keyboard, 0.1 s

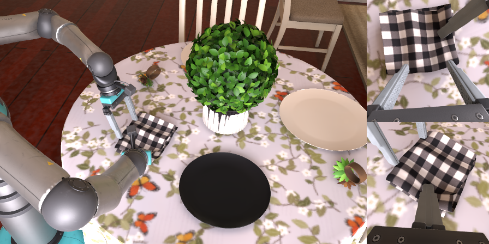R -135 803 697, -4 65 76, 100 0 5, 0. L -182 758 768, 22 97 -10, -43 1 -90, 80. Camera 821, 0 69 72, 100 0 0

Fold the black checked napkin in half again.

L> a4 f11 s1
